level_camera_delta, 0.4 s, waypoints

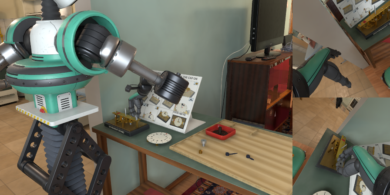R -76 471 1261, 2 100 -1, -59 2 80, 15, tips 15 31 124, 24 59 126, 6 63 126, -10 41 56, -22 41 51. L -455 449 1377, 0 100 0, -68 0 -73, 96, tips 15 12 123, 21 -106 124, 4 -106 125, -13 -107 122, -28 -104 102. Base. Camera 1390, -1 29 96, 100 5 0

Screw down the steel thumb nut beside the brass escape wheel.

R501501500502598499485t502515495i498491497m500490496r500502499l500501499 L500500500 B500500500
